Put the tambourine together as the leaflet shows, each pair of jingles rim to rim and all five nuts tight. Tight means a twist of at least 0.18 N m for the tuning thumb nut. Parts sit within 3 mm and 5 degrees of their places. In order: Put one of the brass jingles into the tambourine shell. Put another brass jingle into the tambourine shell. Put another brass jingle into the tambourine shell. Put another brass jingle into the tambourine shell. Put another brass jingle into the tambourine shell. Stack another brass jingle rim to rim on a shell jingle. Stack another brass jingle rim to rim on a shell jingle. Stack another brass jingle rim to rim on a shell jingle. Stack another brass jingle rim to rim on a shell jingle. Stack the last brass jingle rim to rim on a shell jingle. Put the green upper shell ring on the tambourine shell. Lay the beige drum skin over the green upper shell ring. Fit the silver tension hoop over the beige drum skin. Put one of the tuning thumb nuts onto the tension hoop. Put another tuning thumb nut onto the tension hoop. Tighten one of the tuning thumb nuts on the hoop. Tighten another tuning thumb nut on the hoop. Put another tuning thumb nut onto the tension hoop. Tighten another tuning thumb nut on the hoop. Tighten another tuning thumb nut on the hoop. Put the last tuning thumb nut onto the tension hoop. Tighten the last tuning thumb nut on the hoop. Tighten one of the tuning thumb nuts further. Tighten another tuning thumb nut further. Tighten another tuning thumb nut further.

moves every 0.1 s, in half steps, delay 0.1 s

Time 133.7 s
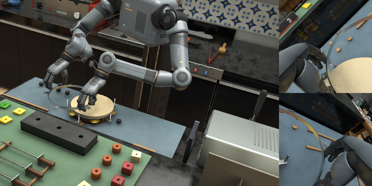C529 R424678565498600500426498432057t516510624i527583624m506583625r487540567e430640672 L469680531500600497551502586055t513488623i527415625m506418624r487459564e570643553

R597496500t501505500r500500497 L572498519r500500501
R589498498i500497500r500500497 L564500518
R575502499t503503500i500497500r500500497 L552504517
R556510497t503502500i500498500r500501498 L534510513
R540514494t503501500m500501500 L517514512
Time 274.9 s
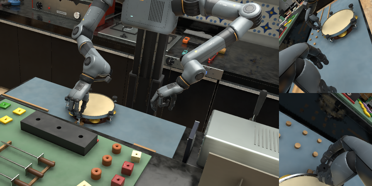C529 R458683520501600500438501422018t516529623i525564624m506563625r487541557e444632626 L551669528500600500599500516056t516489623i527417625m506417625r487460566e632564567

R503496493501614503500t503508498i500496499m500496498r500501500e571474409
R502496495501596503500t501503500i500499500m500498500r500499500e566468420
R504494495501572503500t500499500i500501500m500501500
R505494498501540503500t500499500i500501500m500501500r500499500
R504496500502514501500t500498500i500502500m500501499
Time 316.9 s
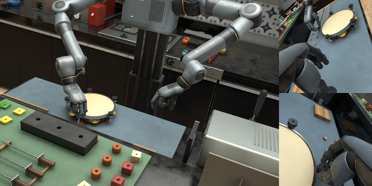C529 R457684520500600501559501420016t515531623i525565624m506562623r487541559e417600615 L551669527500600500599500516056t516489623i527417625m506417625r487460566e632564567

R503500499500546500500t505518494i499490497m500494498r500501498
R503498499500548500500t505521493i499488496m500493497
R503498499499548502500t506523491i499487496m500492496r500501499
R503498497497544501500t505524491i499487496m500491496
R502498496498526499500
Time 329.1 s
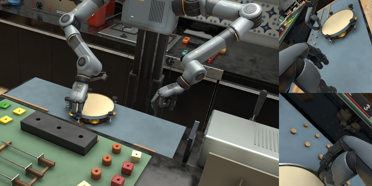C529 R458684519500600500478500402010t512532623i524557624m506561625r486543557e425618624 L551669527500600500599500516056t516489623i527417625m506417625r487460566e632564567

Rt507514496i500496498m500493497
R500502500500494500500t503507498i500498499m500496498
R500502500500486500500t500501500i500499500m500499500
R500500500500482500500t500501500i500499500m500501500
R499500502500484500500t500501500i500500499
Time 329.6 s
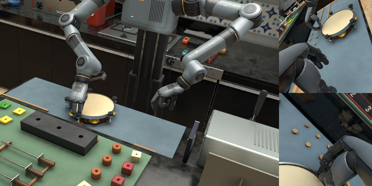C529 R458684519500600500483500401016t512528624i525559625m506562625r486543557e424617624 L551669528500600500599500516056t516489623i527417625m506417625r487460566e632564567

R497500501500472500500t500501499i500501499m500500499
R496502500501452498500t500500499i500502500m500501499
R496502500501442498500t502495499i501510500m500506499r500499503
R497500501500438500500t504493500i501513500m500509499r500499505
R497500501501436498500t504496500i501509500m500506500r500499505
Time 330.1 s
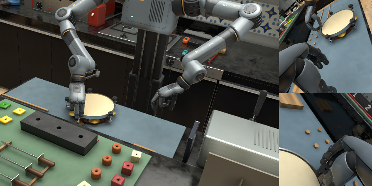C529 R458684519500600500524500403026t513524623i525566625m506568625r487542558e417606620 L551669528500600500599500516056t516489623i527417625m506417625r487460566e632564567

R498500499501436498500t503499500i500503500m500502500r500499506
R496500500500440500500m500499500r500499505
R497502503500442500500t500503500i500499500r500499504
R500502504501460498500t500508500i499493500m500493500
R504498502t500511500i499488500m500488500
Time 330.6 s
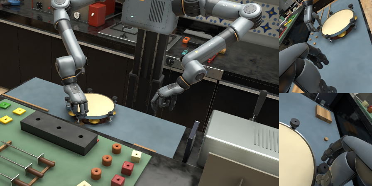C529 R457684520499600500570501428033t517522623i526571625m506572624r487540566e417594611 L551669527500600500599500516056t516489623i527417625m506417625r487460566e632564567

R501498503501496498500t500510500i499489500m500489500
Rt500504499i500498499m500499499
Rt502516495i500494497m500495496r500500498
Rt503526489i499489495m500489493r500500497
Rt503527489i499487495m500487494
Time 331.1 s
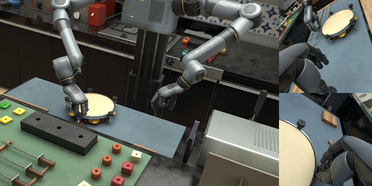C529 R458684520500600500575500434017t517531623i525564624m506565624r487540565e417595610 L551669527500600500599500516056t516489623i527417625m506417625r487460566e632564567

R500498500500502500500t503527489i499485495m500485494r500500497
R500498500499518502500r500500497
R500498500501538503500r500500497
R501498498500548500500t505527489r500500497
R502498496498552499500
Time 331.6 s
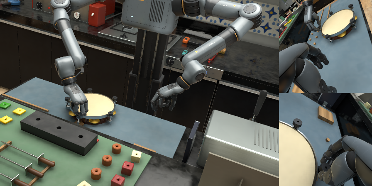C529 R458684520499600501565501424016t514531623i525563624m506565624r487540561e416594611 L551669527500600500599500516056t516489623i527417625m506417625r487460566e632564567

R502498496498552499500t509528489r500501497
R502498496500552500500
R502498496500552500500t508526489i499488496m500487494
R502500496499550502500t506526489m500487495r500501499
R502500496499534502500
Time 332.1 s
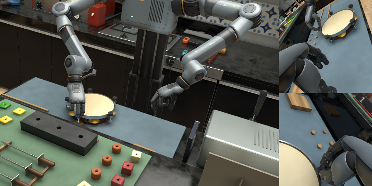C529 R458684520500600501522501402009t514535622i525559623m506561623r487541557e417605620 L551669528500600500599500516056t516489623i527417625m506417625r487460566e632564567

R502500496500516500500t506527489i499488496r500502499
R499500497500504500500t508527489
R499500497t509527489i499489496
Rt507522492i499491497m500489495
R499500497500494500500t503510497i500496498m500495498
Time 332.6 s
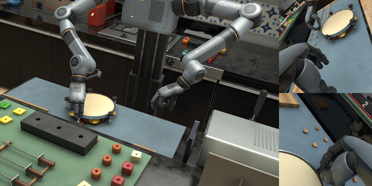C529 R458684520500600500506500400010t512533622i525558624m506562624r486543556e419609622 L551669528500600500599500516056t516489623i527417625m506417625r487460566e632564567

R499500497500486500500t500501500i500500499m500499500
R498500499500482500500t500500499i500501500m500501500
R498500499500482500500t500502499m500500499
R496500498500482500500t500502499m500500499
R495500496500480500500t500500499i500502500m500502500
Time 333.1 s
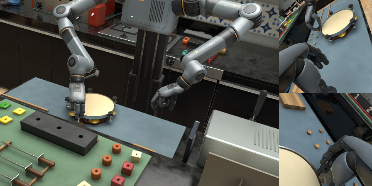C529 R458684519500600500520500402018t511528623i525561624m506564624r486543556e417606620 L551669527500600500599500516056t516489623i527417625m506417625r487460566e632564567

R495500498500478500500t502494500i501510500m500508500r500498504
R496502500500480500500t506502500i500502500m500501500r500497511e492472483
R499502502502486501500t506516497i499493499m500492498r500498508
Rt505528492i499484496m500485495r500500502
Rt504530489i499484495m500485494r500500497
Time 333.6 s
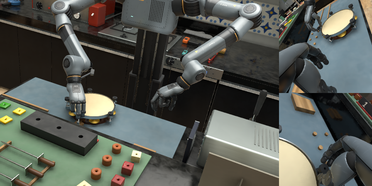C529 R458684519500600500535500406015t516531622i525562624m506563623r487540565e416600617 L551669527500600500599500516056t516489623i527417625m506417625r487460566e632564567

Rm500490496r500500497
R502500496500514500500m500489496r500500497
R502500496500532500500m500490496r500500497
R502500496500542500500t504526490i499487496m500490496
R500500496498546499500t505526489m500489495r500501497
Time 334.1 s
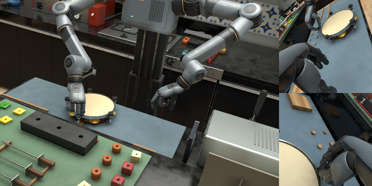C529 R458684520500600501520501402009t514534622i525559623m506561623r487541560e418606620 L551669528500600500599500516056t516489623i527417625m506417625r487460566e632564567

R500500496498546499500
R498500495500546500500t510526490i499490496m500488495
R498500495501546503500t512525491i499492497m500488495r500501499
R497500497499546502500t513524491
R497500497500546500500t512524491i499492497m500488495r500501499e526522492
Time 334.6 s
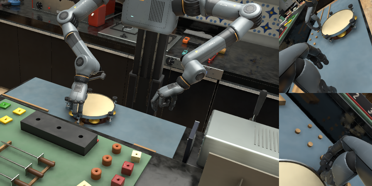C529 R459684519500600500483500402011t511532623i524557624m506563624r487542557e423615622 L551669528500600500599500516056t516489623i527417625m506417625r487460566e632564567

R497500497500546500500t511524492i499492497m500489496
R497500497499546502500
R497500497501544503500t513525491m500488495
R496500498502530501500t514525491i499493497
R494502499500514500500
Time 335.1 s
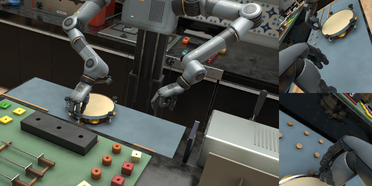C529 R459684519500600500445500417013t515531623i524557624m506565625r486543556e431621619 L551669528500600500599500516056t516489623i527417625m506417625r487460566e632564567

Rt505527489i499493497m500483493
R492500503t505529487m500483492 L495498502
Rt505530487i499493497m500482492
R498500499500500500500
hold
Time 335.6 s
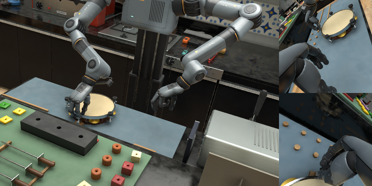C529 R459684519500600500441500420012t518532623i524556623m506565624r486543556e432621619 L551669527500600500599500516056t516489623i527417625m506417625r487460566e632564567

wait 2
R500500500500500500500
L500500500
hold
Rt504529487m500481491
hold
R497500501500498500500t502517495i500496499m500489496
R493500501500492500500t501501500i500499500m500499500
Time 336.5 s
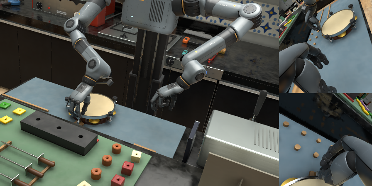C529 R459684519500600500441500419011t517533623i524556623m506565624r486543556e432622619 L551669527500600500599500516056t516489623i527417625m506417625r487460566e632564567

R491500500500486500500t500499500i500501500m500501500
R492500503502484501500t500499500i500502500
R495500502501476498500t500501500i500501500
R495500502501462498500t500500499i500501500m500501500
R495500502500440500500t500494499i501508500m500506500r500499502
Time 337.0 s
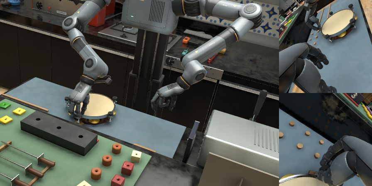C529 R459684519500600500453500411015t518530624i524558623m506566624r486543556e429620621 L551669527500600500599500516056t516489623i527417625m506417625r487460566e632564567

R495502502500410500500t498491500i501514501m500507500r500499505e444440503
R495502502501400498500t497491500i501514501m500504500r500497506
R495500502500418496500i501506501m500499500r500498506
R499498502499434497500t500499500m500499500r500499505
R502500501501438498500t500502500m500499500
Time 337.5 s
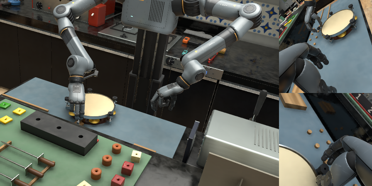C529 R458684519500600500525500403035t517520623i526572625m506572625r487540563e417605619 L551669528500600500599500516056t516489623i527417625m506417625r487460566e632564567

R499500502501442498500r500500502
R496502505500446500500
R496502505500460500500t500504500i499494500m500495500r500500501
R498500504501480498500t500509501i499489500m500489500
R499500502t500510501i499489500m500489500
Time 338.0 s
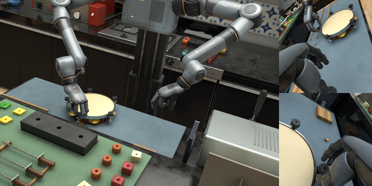C529 R458684519499600500570500428027t517524623i525568625m506568625r487540566e417591609 L551669527500600500599500516056t516489623i527417625m506417625r487460566e632564567

Rt500509500i499494500m500495500
Rt501506498i500496498m500497498r500500499
Rt502517493i499490496m500492495r500500497
Rt503526489i499485494m500487493
Rt503527489m500487493r500500497
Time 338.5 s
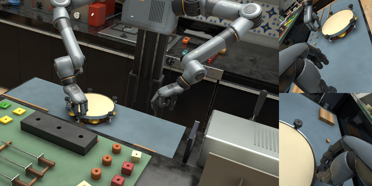C529 R458684519500600500570500429018t517529624i525563625m506564625r487540565e417592609 L551669527500600500599500516056t516489623i527417625m506417625r487460566e632564567

R500498500500510500500t503528489i499483494m500485494r500500497
R500498500499530502500r500500497
R500498500499542502500r500500497
R500500500500544500500t505528489r500500497
R501500498501546498500t508529489
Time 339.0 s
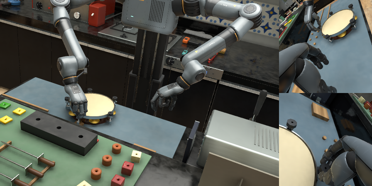C529 R458684520499600500556501417016t514530623i525562624m506563624r487540561e415591611 L551669528500600500599500516056t516489623i527417625m506417625r487460566e632564567

R499498497500546500500i499486495r500501498
R499498497499546502500
R499498497497548501500t511528488i499487495m500484493r500501499
R499498497498538499500t507526489i499487495m500486494r500501499
Rt507525490r500501499
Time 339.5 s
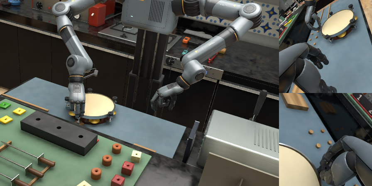C529 R458684520500600500516500401009t513533622i524557623m506560624r487541558e417605620 L551669528500600500599500516056t516489623i527417625m506417625r487460566e632564567

R499500497500504500500t507525491i499487496m500486494r500501499
Rt508524491i499489496m500487494r500501499
Rt508523492i499490497m500488495
R498500499500496500500t504512497i500495498m500494498 L494502499t500493500i500505500m500505500
R498500499500488500500t500501500i500499500m500499500r500499501 L482504501500498500500
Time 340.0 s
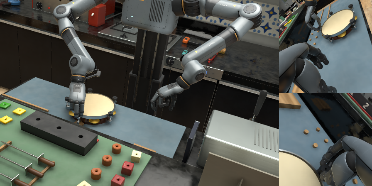C529 R458684519500600500509500400012t511531623i524557624m506561624r486543556e418607620 L551669528500600500599500516056t516489623i527417625m506417625r487460566e632564567

R498500499500482500500t500500499i500500499m500500499 L469506501500496500500i500505500m500505500
R497500501500482500500t501500499i500501499m500501499 L455508502500494500500t501500500i500501500m500501500
R497492503500488500500t501503499i500500499m500499499 L445508501498492499500t501496500i500502500m500502500
R497474507502494501500t501502500i500500499m500499500 L433510503498492499500t500499500i500503500m500502500
R499468526500492500500t502497500i501506500m500504499r500500502 L428512505499492502500i500502500
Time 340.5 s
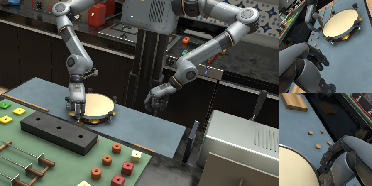C529 R459683519500600500521500402019t511527623i525561624m506565625r487542557e416604619 L541671528500600500598500520044t517483623i526423625m506422625r487460566e629569564

R502476560500484500500t504490500i501514500m500511499r500499505e467466535 L425512506499490502500t500495499i500504499m500504499r500500499
R505492588500478500500t504491501i501513501r500499505e462464551 L422510507497490501500t500499500i500501500m500501500r500500501
R505496601501474498500t503494501m500506501r500499506e465464559 L422510507497490501500t500496500i500503500m500502500r500500499
R505500605503472499500m500501500r500499505e468462562 L423512505500490500500t500502500i500499500m500499500r500500501
R505502605503472499500t501500500e472456558 L424514503500490500500t500502500i500499500
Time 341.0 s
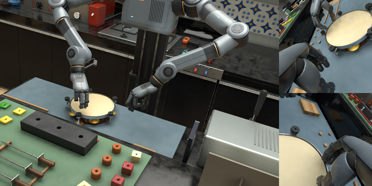C529 R459678539500600499539500408039t515519624i526574624m506575625r487540564e406593634 L518674529500600500596500529036t517479623i526427625m506426624r487460566e618588558

R506502604501470498500e476456557 L426514504499492502500
R505500605501470498500t501500500e482454555 L428512505499492502500
R507500602503472499500e485452548 L434512505497492501500
R506502595503474499500e489454539 L444512503498494499500
R506506579501480498500 L457514503500494500500
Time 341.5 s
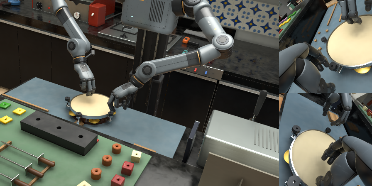C529 R460678564499600499560500420039t517519624i526574624m506574624r487540566e402584646 L500678530500600500593500536039t517481623i526426625m506425624r487460567e606599555

R505510557501486498500 L471516502
R503510532 L484514502
R502506514
hold
hold
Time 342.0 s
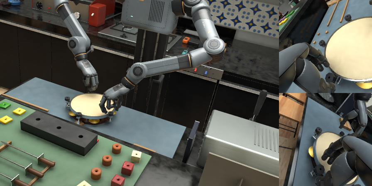C529 R461680578500600500568500427039t517519624i526574624m506574624r487540566e401579652 L493681531500600500592500539039t517481623i526426625m506425624r487460567e599604555

hold
R502508501500496500500t500501500 L501508498500498500500m500501500
R504514502t501509499i500496500m500497500r500501499 L501518494500496500500t500493500i500504500m500503500r500500499
R504516502500496500500t500503500i500498500m500498500r500500501 L499520493500496500500t500498500i500502500m500502500r500500499
R503516503500496500500t500504500i500498500m500498500r500500501 L500516496498496499500t500497500
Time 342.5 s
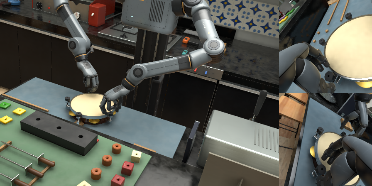C529 R461682578500600500569500428036t517521624i526573625m506574624r487540566e401580651 L493683530500600501592500540037t517480623i526427625m506426624r487460567e599605556

R502510501t501512498i500494499m500494499r500500498 L502510496t501489498i500506499m500506499r500500498
R501504503t500503500i500496500m500496500r500501500 Lt500497500i500505500m500504500r500500501
Rt500506500i499492500m500492500r500500501 Lt500494501i499509501m500509501r500500501
Rt499498501m500495501r500500501 Lt499504501i499507501m500508501
Rt501512497i500495499m500495498r500500499 L500500500t501489497i500505498m500505498r500500499
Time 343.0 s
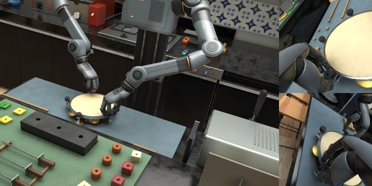C529 R461684578500600500571500429022t517529623i525566624m506567624r487541566e401582651 L493685529500600500591500542024t517473623i525433625m506433624r487460566e598607557

Rt502524492i499490497m500490496r500500497 Lt502475492i499512495m500510495r500500497
Rt503530488i499487495m500487494r500500497 Lt503468488i499515494m500512494
R503500499500502500500m500487495r500500497 L498498499499504502500r500500497
R503500499502514501500m500486494r500500497 L496500500502524501500m500509496r500500497
R503500497502528501500r500500497 L496500500503544499500t505472489r500500497
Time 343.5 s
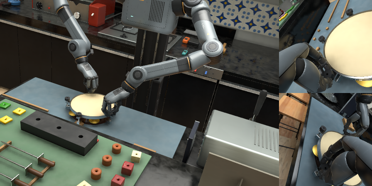C529 R461684578500600500570500429013t517533623i525561624m506564624r487540563e401582651 L493685529500600500591500541013t516468623i525437624m506440623r487460563e598606557

R502500496501534498500t505528488r500500497 L495500502500552500500t506472489r500500497
R502500496500534500500i499489496r500500497 L497500503500552500500r500500497
R502500496500534500500 L497500501503550499500e447424463
R502500496500534500500r500501498 L497502501503548499500t507471488i499516494r500499498
R502500496500534500500 L497500503500550500500
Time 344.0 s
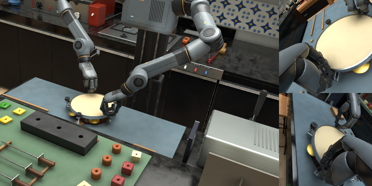C529 R462684578500600501547501412015t515532623i525561624m506565624r487540559e404591661 L493685529500600500600500497015t515469623i525436625m506440623r487460559e589588546

R502500496500534500500 L496500505500552500500
R502500496499536502500t507530488r500501499 L496500505503554499500m500509496r500499499
R502500495499536502500 L496500505503554499500
R502500496498536499500 L495500506502554501500
R502500496498534499500 L495500506502552501500
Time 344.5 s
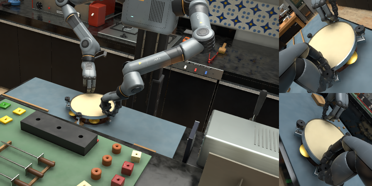C529 R462684578500600501513501401016t516531623i525562624m506565624r487542557e411603670 L493685529500600499585500447015t516469623i525435625m506440623r487458557e580594547

R502500496500524500500 L497498507503536499500
hold
hold
hold
R502500496498492499500t504519494i499493498m500491497 L498498505500492500500t504481494i499511497m500505498
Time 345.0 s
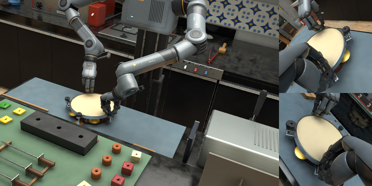C529 R462684578500600501499501400016t516531623i525562624m506565624r487542557e413606672 L493685529500600500572500430015t516470623i525436625m506441623r487458557e575595548

R502498496498484499500t501503500i500499500m500498500 L496498505500484500500t501497500i500502500m500501500
R502498496500482500500t500499500i500501500m500501500 L496498505502482501500t500501500i500499500m500499500e514490498
R502498496500482500500t500501500 L498498505502480501500t500499500i500499500m500500499
R499500497500472500500t500501499 L502500505500466500500t501498499i500499500m500499500
R496500498500460500500t500501499i500502500m500502500 L505500509498454499500t501499499i500498500m500498500
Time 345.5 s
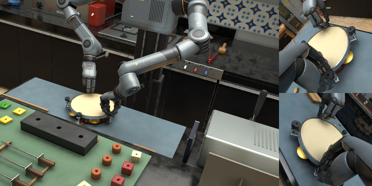C529 R462684578500600500512500401020t516527624i525562624m506566624r487542557e410602670 L492685529500600500580500441019t515473624i525435625m506440623r487458557e578593547

R496500498498462499500t500495499i501507500m500506500r500499502 L503500508500454500500t502504499i501493500m500493501r500501502e526464490
R496500498498468499500t500494499r500499505 L502502505501458503500t503506500i501494500m500490501r500501505
R498500499501470498500i500505501m500503501r500498506 L500502500499460502500t503505500m500490501r500501505
R497500501501470498500t500498500i500503501r500499506 L501500498498460499500t501502500m500495501r500501506
R497500501500470500500t500500501r500499505 L501500498500462500500t500499500m500499500r500501505e506484496
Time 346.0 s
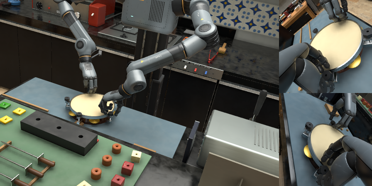C529 R462684577500600500544500410032t516522623i526569624m506571624r487541561e405593663 L493685530500600500597500477033t517478623i526429625m506429624r487459561e585585545

R499500502500470500500t500501501r500500503 L499500502501462503500m500501500e534532511
R499500502500472500500r500500502 L498502504499454502500r500500502e560580531
R503498503500476500500e493476473 L500500500499444502500
R502498505502476501500 L504500495499438502500
R500500504501478498500 L502498496497438501500
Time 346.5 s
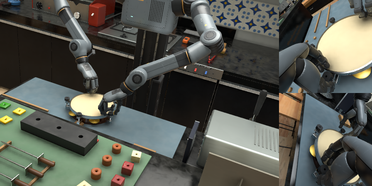C529 R461684578500600500566500425032t516522624i526571625m506571625r487540566e402585654 L492685531500600501598500519033t517478623i526429625m506429624r487460566e594596550

R497502503501486498500 L503500493497440501500e518586558
Rt500504500i500497500m500496500 L505502489497446501500t500498500i500503500m500502500
Rt500510500i499492500m500491500 L505502494498466499500t500493500i499509500m500508500
Rt500508500m500493500 Lt500489500i499512500m500511500
Rt501509498i500496499m500495498r500500499 L503502499500498500500t500489500i499506500m500510500
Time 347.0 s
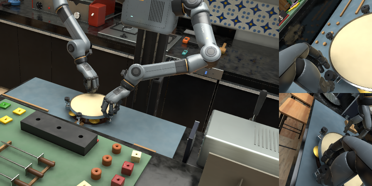C529 R461684578500600500574500433022t516527624i525566625m506566625r487540567e401581649 L493685529500600500578500563024t517474623i525434625m506434624r487460566e598614562

Rt500501499i500498500m500498499r500501500 Lt500503500i500501499m500505500
Rt501503499m500497499 Lt501495498i500506498m500501499
Rt502515496i500494498m500491497r500500499 Lt502483494i499512496m500505497r500500498
Rt503526491i499489496m500487495r500500497 Lt503471490i499516495m500510495r500500497
R502498501500504500500t504530488i499487495m500485493 L502500501500502500500t503470488i499517494m500510495
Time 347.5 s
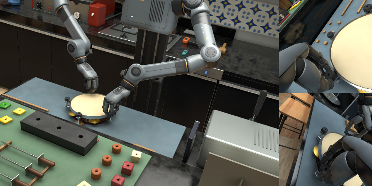C529 R461684578500600500574500433014t517532623i525561624m506563624r487541566e401581649 L493685529500600500578500563013t517470623i525438624m506443623r487460565e599614562

R503498499500520500500r500500497 L500500500500520500500t504472489r500500497
R503498497500536500500m500485493r500500497 L498500499501538498500i498518494r500500497
R503498497499544502500 L499500502501544498500t505475490i499517494m500507496r500500497
R502498496499546502500r500500497 L499500502500544500500t505476491m500507497r500500497
R502498496500546500500 L499502502502546501500t505480494i499516495m500506498
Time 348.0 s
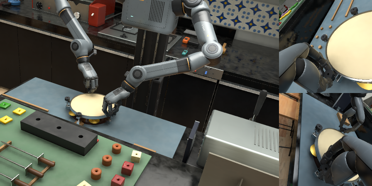C529 R462684578500600501553501415014t514531623i525560624m506564625r487541561e405591662 L493685529500600499592500540013t515469623i525437625m506443623r487460561e598605556

R502498496500546500500t506529488i499489496m500484493r500501497 L499502502503546499500t504482495m500506498r500499497e471430456
R502498496499546502500 L498502504501544498500t505481494
R502498495499546502500 L501502503501544498500t505478493i499516495m500507497
R502498496499546502500t509529488i499490497m500484493r500501498 L502502501501546498500t505480494i499515495m500505498r500499499e455446473
R502498495497546501500t503524490m500485494 L497502501501546498500t502482494i499514496m500503499
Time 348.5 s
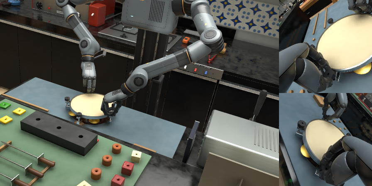C529 R462684578500600501517501401007t516536623i524556622m506562624r487542558e410602671 L493685529500600500600500502008t517467623i525438625m506446622r487459557e591590547

R501500494499546502500t501521491i500497499r500501499 L497502503503546499500r500499499
R499504493502544501500t500516493m500485493 L497502503503546499500t501485495i499513496
R496506494502544501500t501512496i500502501m500487495 L497502503503546499500t502486496i499514496m500500501r500499500
R496506498499542502500i500501501 L497502503501542498500t502488497i499513496m500498501
R496508500499526502500t503511497 L498502505500526500500t502490497
